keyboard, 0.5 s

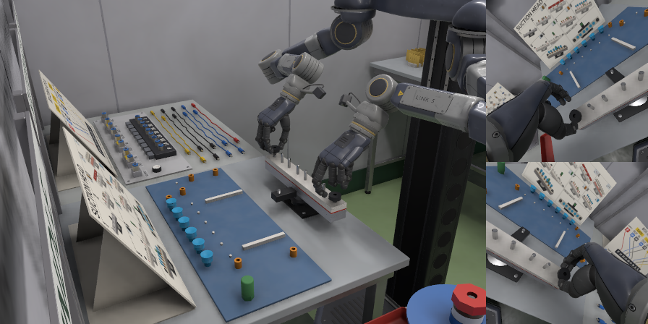R 71 521 1137, 0 100 0, -90 0 -43, 22, tips 15 27 124, 24 62 126, 7 64 125, -10 42 56, -22 41 51. L 190 509 880, 0 100 0, 90 0 43, 45, tips 15 -17 124, 23 -77 126, 6 -77 125, -10 -40 66, -21 -39 59. Base. Camera 625, -2 45 90, 100 3 0

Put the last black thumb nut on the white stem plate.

R> a1 f5 x15
